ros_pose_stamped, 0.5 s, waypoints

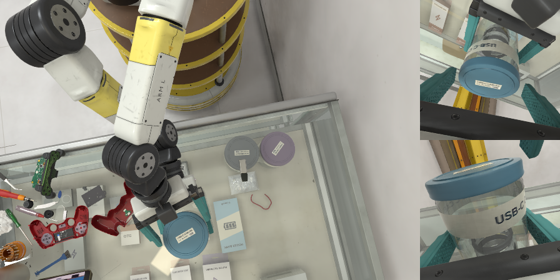R 849 -75 66, 98 10 -18, 11 -99 0, 101. L 821 -81 164, 56 17 -81, -29 96 0, 110. Camera 767 4 974, -16 2 -99, 19 98 -1
right_pose: {position: {x: 0.8489, y: -0.0749, z: 0.0662}, orientation: {x: -0.767, y: -0.040, z: -0.640, w: 0.034}}
right_gripper: {position: 0.1008}
left_pose: {position: {x: 0.8209, y: -0.0809, z: 0.1639}, orientation: {x: -0.139, y: 0.942, z: 0.043, w: 0.303}}
left_gripper: {position: 0.1100}

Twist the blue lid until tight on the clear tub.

right_pose: {position: {x: 0.8494, y: -0.0749, z: 0.0659}, orientation: {x: -0.766, y: -0.040, z: -0.641, w: 0.034}}
right_gripper: {position: 0.0800}
left_pose: {position: {x: 0.8418, y: -0.0780, z: 0.1550}, orientation: {x: -0.287, y: 0.907, z: 0.093, w: 0.295}}
left_gripper: {position: 0.0800}
